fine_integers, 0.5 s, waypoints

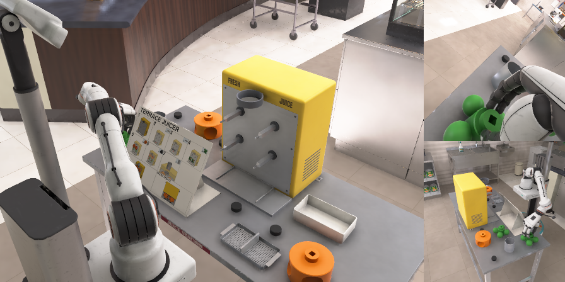R 494 691 96, 1 -1 -100, 99 11 1, 41, tips 21 35 176, 34 95 178, 9 100 178, -14 58 84, -30 58 76. Base. Camera -384 -728 1135, 59 58 -56, 69 -72 -1
49427,69135,9603,20923,23295,6,4081,2131,3533,17574,3379,9481,17792,885,10007,17759,-1385,5777,8447,-3042,5783,7641,0,0,0

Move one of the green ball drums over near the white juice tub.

49970,69140,12784,20876,23445,-58,2619,2454,7183,16392,3071,7551,17180,861,8159,17049,-1475,6049,7919,-3082,5976,7176,-14,-13,-3
